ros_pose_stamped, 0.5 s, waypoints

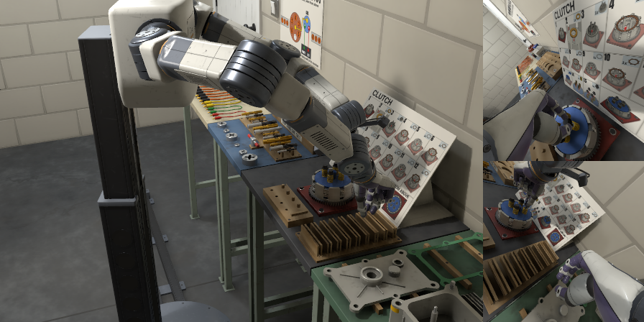R 566 -297 1022, 0 0 -100, 71 70 0, 10, tips 15 34 124, 23 59 125, 6 59 126, -10 40 66, -21 39 59. L 553 7 991, 1 1 -100, 3 -100 -1, 1, tips 15 -36 124, 16 -58 125, 7 -45 63, -10 -42 56, -22 -42 51. Base. Camera 291 -1412 1746, -2 89 -46, 100 1 -2
right_pose: {position: {x: 0.5664, y: -0.2966, z: 1.0215}, orientation: {x: -0.388, y: -0.922, z: 0.000, w: 0.000}}
right_gripper: {position: 0.0100}
right_thumb: {thumb_x: 0.0153, thumb_y: 0.0342, thumb_z: 0.1244}
right_index: {index_x: 0.0232, index_y: 0.0592, index_z: 0.1250}
right_middle: {middle_x: 0.0060, middle_y: 0.0593, middle_z: 0.1256}
right_ring: {ring_x: -0.0101, ring_y: 0.0400, ring_z: 0.0660}
right_little: {little_x: -0.0214, little_y: 0.0392, little_z: 0.0593}
left_pose: {position: {x: 0.5535, y: 0.0069, z: 0.9912}, orientation: {x: -1.000, y: -0.015, z: -0.003, w: 0.003}}
left_gripper: {position: 0.0006}
left_thumb: {thumb_x: 0.0153, thumb_y: -0.0360, thumb_z: 0.1238}
left_index: {index_x: 0.0158, index_y: -0.0582, index_z: 0.1251}
left_middle: {middle_x: 0.0065, middle_y: -0.0449, middle_z: 0.0628}
left_ring: {ring_x: -0.0099, ring_y: -0.0420, ring_z: 0.0563}
left_little: {little_x: -0.0221, little_y: -0.0420, little_z: 0.0511}
base: {forward: 0.0000, left: 0.0000, turn_left: 0.000}

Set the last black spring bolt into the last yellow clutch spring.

right_pose: {position: {x: 0.5668, y: -0.2965, z: 1.0215}, orientation: {x: -0.388, y: -0.922, z: -0.003, w: -0.002}}
right_thumb: {thumb_x: 0.0152, thumb_y: 0.0347, thumb_z: 0.1243}
right_ring: {ring_x: -0.0101, ring_y: 0.0400, ring_z: 0.0655}
right_little: {little_x: -0.0207, little_y: 0.0393, little_z: 0.0588}
left_pose: {position: {x: 0.5534, y: 0.0071, z: 0.9822}, orientation: {x: -1.000, y: -0.014, z: -0.004, w: 0.005}}
left_gripper: {position: 0.0002}
left_thumb: {thumb_x: 0.0173, thumb_y: -0.0531, thumb_z: 0.1169}
left_index: {index_x: 0.0189, index_y: -0.0406, index_z: 0.1179}
left_middle: {middle_x: 0.0065, middle_y: -0.0449, middle_z: 0.0626}
left_ring: {ring_x: -0.0100, ring_y: -0.0415, ring_z: 0.0566}
left_little: {little_x: -0.0217, little_y: -0.0421, little_z: 0.0509}
